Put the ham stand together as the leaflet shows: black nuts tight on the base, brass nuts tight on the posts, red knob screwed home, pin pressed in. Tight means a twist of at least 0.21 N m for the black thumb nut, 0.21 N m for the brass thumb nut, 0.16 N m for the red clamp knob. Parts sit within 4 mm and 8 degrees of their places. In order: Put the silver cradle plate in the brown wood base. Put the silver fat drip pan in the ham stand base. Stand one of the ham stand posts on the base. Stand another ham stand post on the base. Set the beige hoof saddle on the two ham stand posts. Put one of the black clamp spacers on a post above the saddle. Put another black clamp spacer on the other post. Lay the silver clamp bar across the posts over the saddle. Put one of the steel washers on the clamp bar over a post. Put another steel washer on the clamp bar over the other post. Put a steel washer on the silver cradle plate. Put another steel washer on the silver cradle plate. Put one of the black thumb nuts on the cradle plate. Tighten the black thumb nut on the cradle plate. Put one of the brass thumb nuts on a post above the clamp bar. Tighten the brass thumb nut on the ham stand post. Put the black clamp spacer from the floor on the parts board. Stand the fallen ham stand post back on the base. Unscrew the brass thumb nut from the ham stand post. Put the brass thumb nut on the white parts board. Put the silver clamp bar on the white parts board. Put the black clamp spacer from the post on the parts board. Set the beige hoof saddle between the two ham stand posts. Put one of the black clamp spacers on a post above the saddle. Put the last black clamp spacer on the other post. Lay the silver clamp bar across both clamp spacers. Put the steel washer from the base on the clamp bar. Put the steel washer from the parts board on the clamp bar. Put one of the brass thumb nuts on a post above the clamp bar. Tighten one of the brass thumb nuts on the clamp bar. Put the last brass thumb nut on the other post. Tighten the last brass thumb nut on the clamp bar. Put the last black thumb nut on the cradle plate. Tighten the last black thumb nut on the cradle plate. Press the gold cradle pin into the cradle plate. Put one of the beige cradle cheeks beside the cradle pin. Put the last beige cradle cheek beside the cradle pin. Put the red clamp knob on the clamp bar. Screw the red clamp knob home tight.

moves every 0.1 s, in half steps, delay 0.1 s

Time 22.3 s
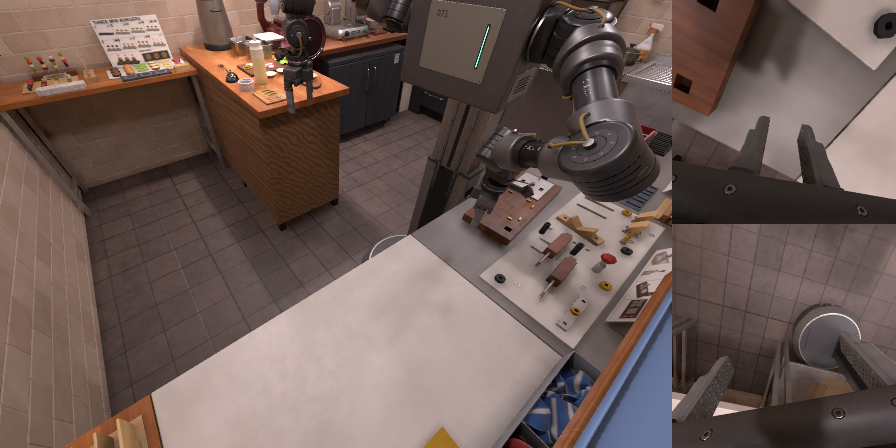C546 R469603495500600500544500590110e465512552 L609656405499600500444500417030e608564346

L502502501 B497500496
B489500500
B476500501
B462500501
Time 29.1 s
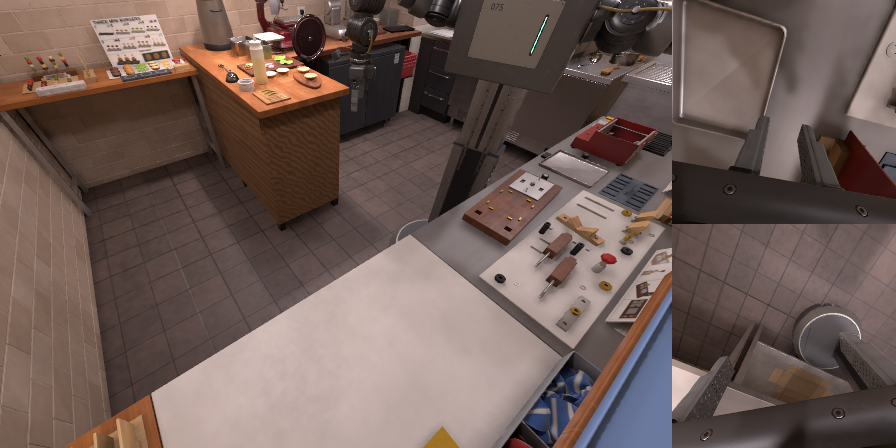C546 R518603500500600500523500597110e501512554 L808669409500600500438500578030e770549420

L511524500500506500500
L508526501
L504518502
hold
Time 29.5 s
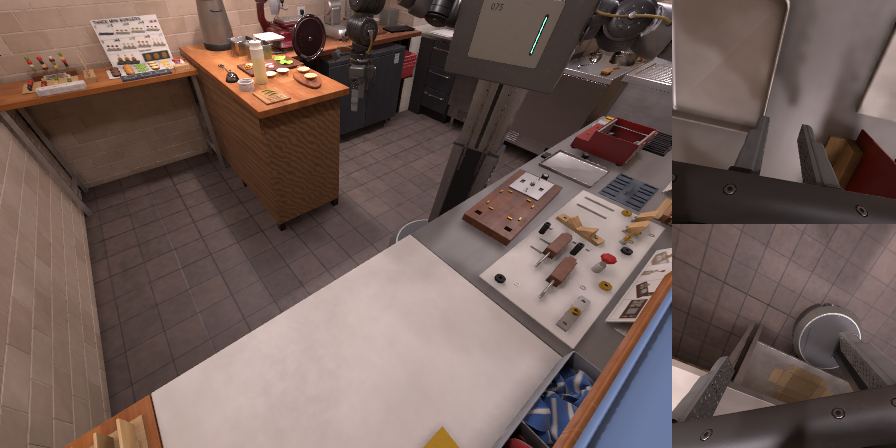C546 R518603500500600500523500597110e501512554 L811673409500600500440500580030e767557419

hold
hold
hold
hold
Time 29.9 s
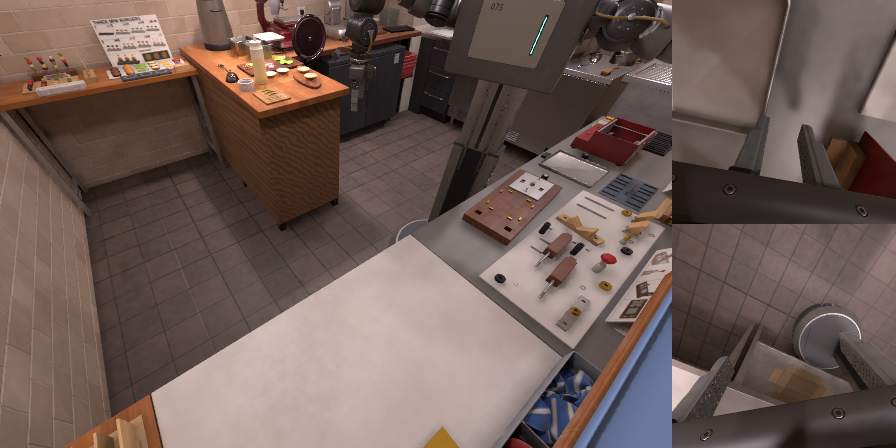C546 R518603500500600500523500597110e501512554 L811674409500600500440500580030e767559419

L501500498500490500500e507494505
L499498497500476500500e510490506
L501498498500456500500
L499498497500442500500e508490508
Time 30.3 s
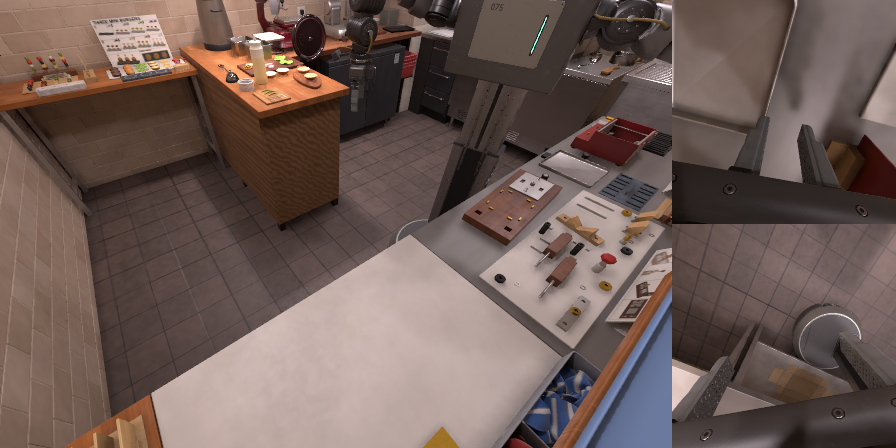C546 R518603500500600500523500597110e501512554 L811674409500600500435500576030e768558419

L498498495500432500500
L499498493500428500500
L497500492500428500500
L499500493500428500500
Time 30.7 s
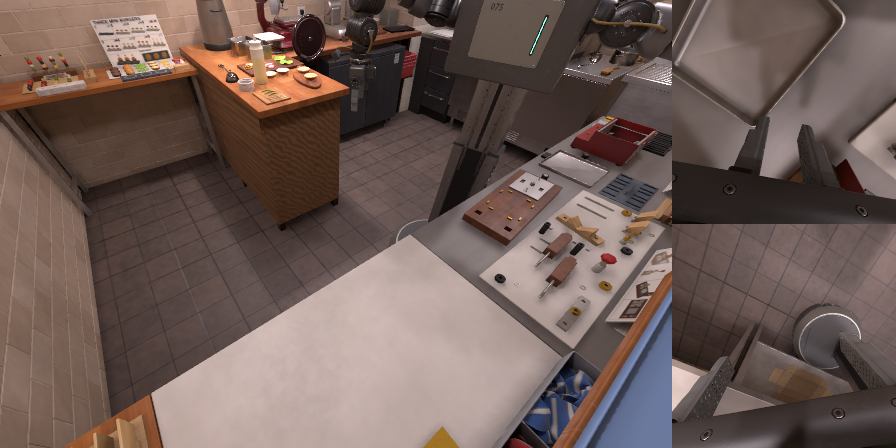C546 R518603500500600500523500597110e501512554 L810674408500600500409500542030e769556420

L500498494500426500500
L500498494500426500500
L500498496500426500500
L499498493500426500500
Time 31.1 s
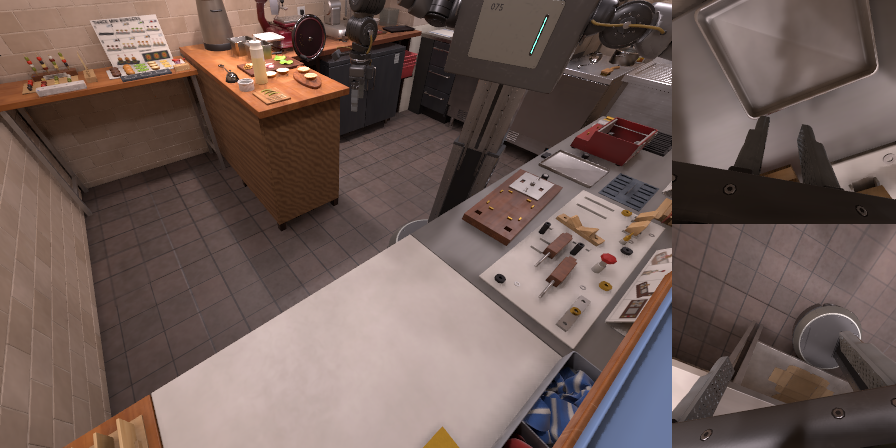C546 R518603500500600500523500597110e501512554 L810674407500600500400500494030e769556421

L499498493500426500500
L499498493501428498500
L498500495500428500500
L499500493500426500500
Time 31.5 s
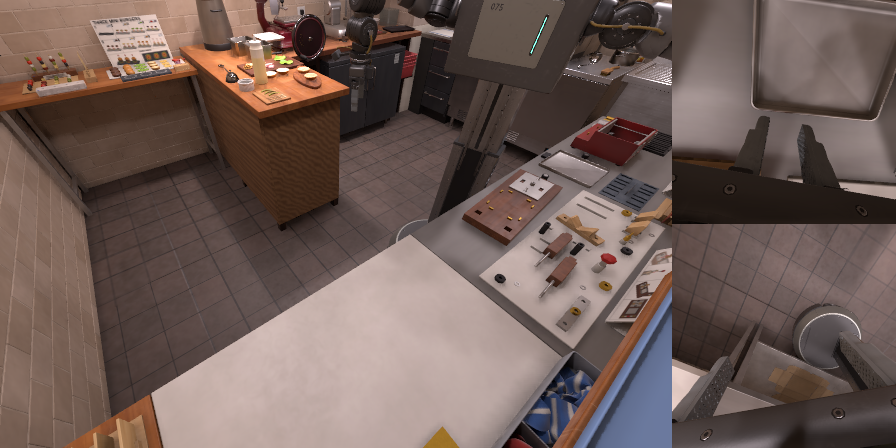C546 R518603500500600500523500597110e501512554 L810673406500600500415500447030e769555421

L500498494500426500500
L499498493500426500500
L498498495500428500500
L498500495500426500500
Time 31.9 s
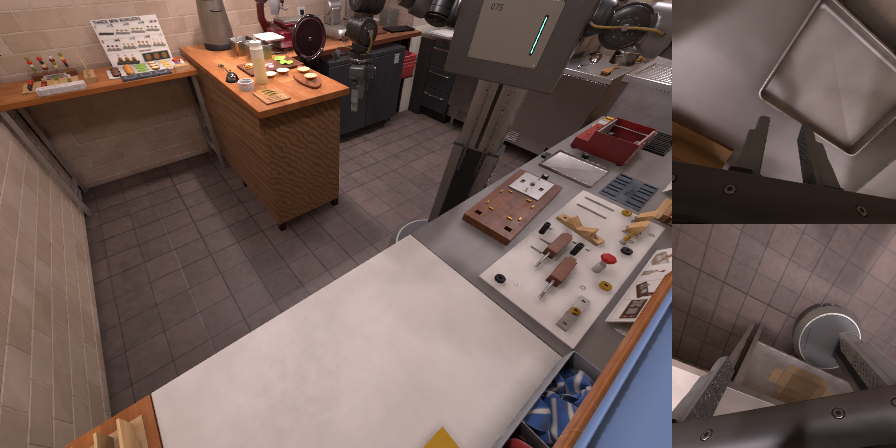C546 R518603500500600500523500597110e501512554 L810673404500600500451500413030e769555421

L499498493500426500500
L500498494500426500500
L500498494500426500500
L499500493500428500500
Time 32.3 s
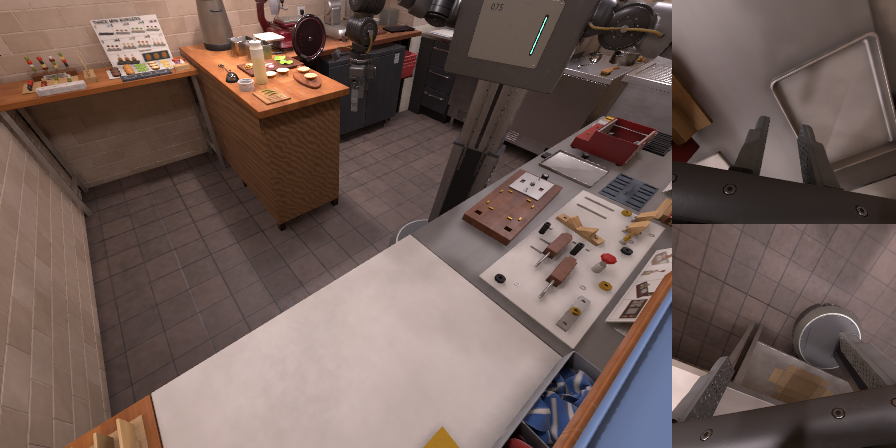C546 R518603500500600500523500597110e501512554 L810673403500600500499500400030e769555421

L498500495500430500500
L498502495500436500500
L500504496500450500500
L499506497500466500500
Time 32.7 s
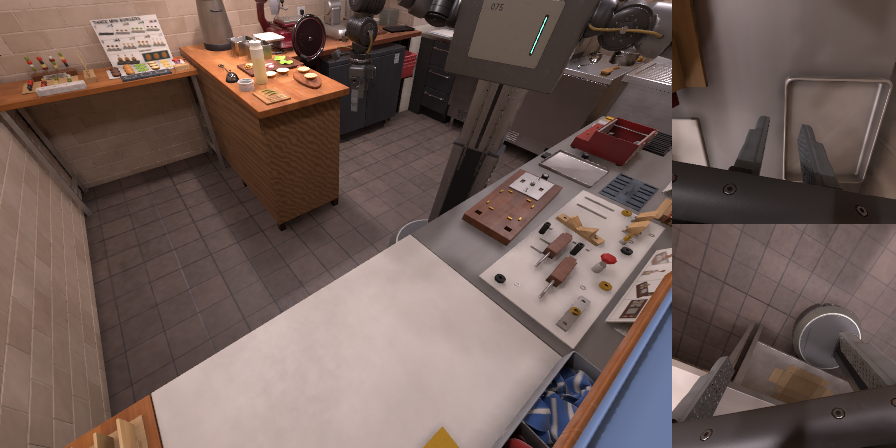C546 R518603500500600500523500597110e501512554 L809673402500600500544500410030e769555421

L500506500
L500502500500494500500
hold
hold
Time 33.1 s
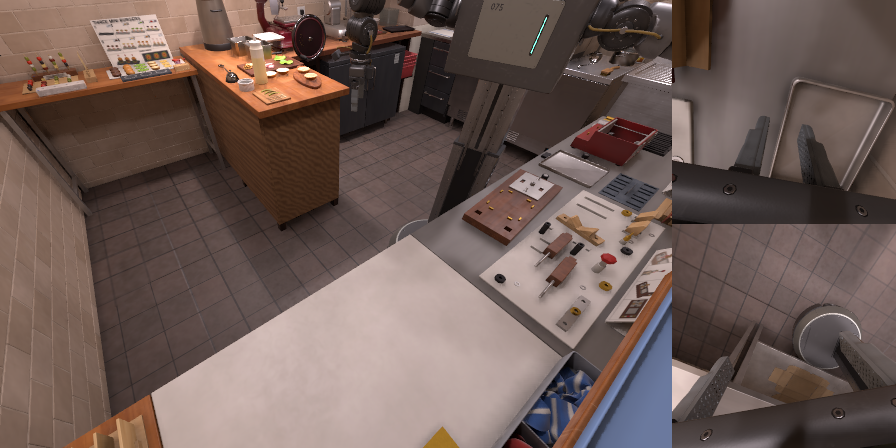C546 R518603500500600500523500597110e501512554 L809674401500600500558500418030e769556421

hold
L500514500500502500500
L499528502
L498536504
L500530500
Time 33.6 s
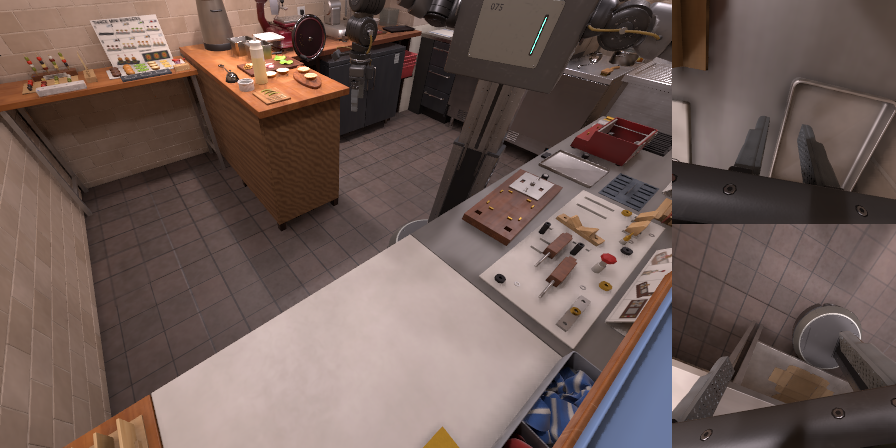C546 R518603500500600500523500597110e501512554 L809676401500600500557500418030e769559421

L500518500
hold
hold
L499500502500500500469
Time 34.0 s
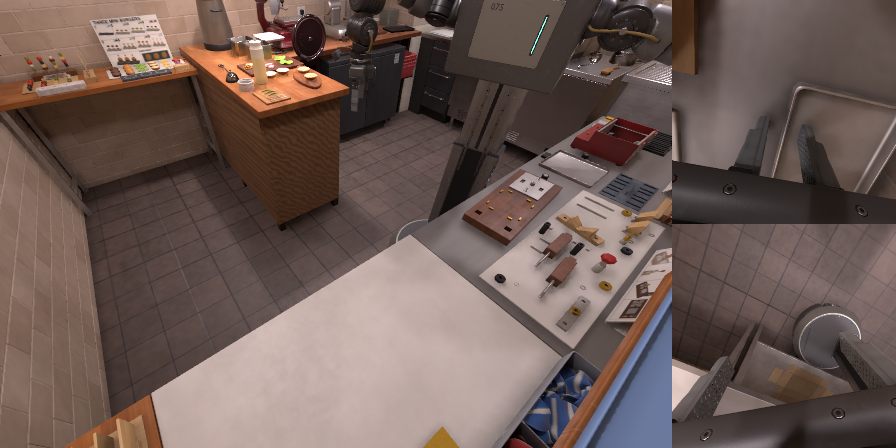C546 R518603500500600500523500597110e501512554 L809680401500600500557500418030e768563422

L500500500
hold
hold
hold
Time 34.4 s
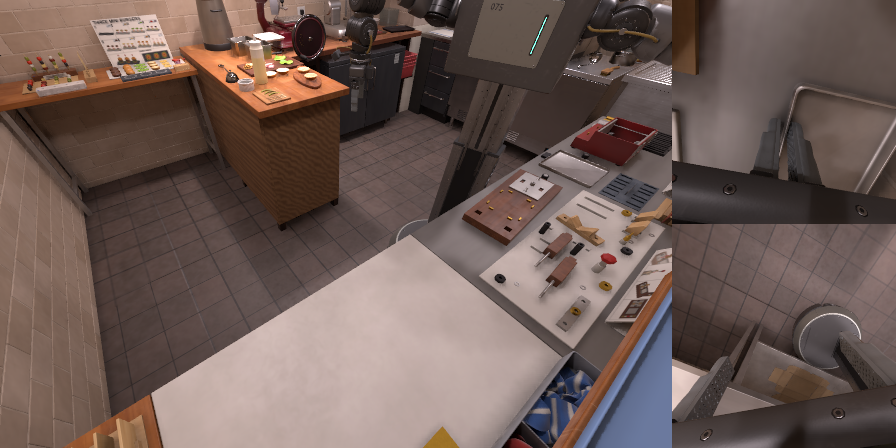C546 R518603500500600500523500597110e501512554 L809680402500600500557500418003e768563422

hold
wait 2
L500482500
L500462500498502499500
L502434501487508499500
